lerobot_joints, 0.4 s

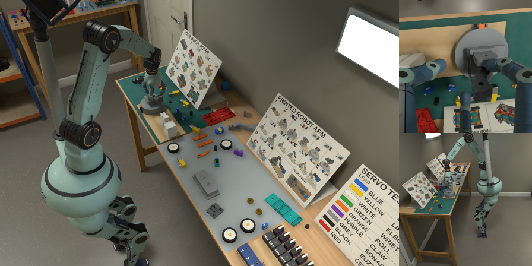R joints -30 19 108 2 45 -27, 377 252 980, -3 9 -100, 56 83 5, 65, tips 0 -40 146, 35 20 145, -35 20 147. Torso joints 278. Base. Camera -51 -1036 2008, 34 63 -70, 88 -48 -1
{"j1.pos": -30.4, "j2.pos": 19.3, "j3.pos": 108.3, "j4.pos": 1.9, "j5.pos": 45.1, "j6.pos": -27.0, "grip.pos": 45, "thumb_x.pos": 0.0, "thumb_y.pos": -39.9, "thumb_z.pos": 146.2, "index_x.pos": 35.3, "index_y.pos": 20.3, "index_z.pos": 144.8, "middle_x.pos": -34.9, "middle_y.pos": 19.8, "middle_z.pos": 146.6, "t1.pos": 278.2, "forward.pos": 0.0, "left.pos": 0.0, "turn_left.pos": 0.0}

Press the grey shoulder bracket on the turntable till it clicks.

{"j1.pos": -30.6, "j2.pos": 18.3, "j3.pos": 108.3, "j4.pos": 1.5, "j5.pos": 46.3, "j6.pos": -26.5, "grip.pos": 45, "thumb_x.pos": 0.0, "thumb_y.pos": -40.9, "thumb_z.pos": 146.0, "index_x.pos": 34.5, "index_y.pos": 19.4, "index_z.pos": 148.8, "middle_x.pos": -34.6, "middle_y.pos": 19.6, "middle_z.pos": 146.5, "t1.pos": 277.8, "forward.pos": 0.1, "left.pos": 0.2, "turn_left.pos": 0.0}
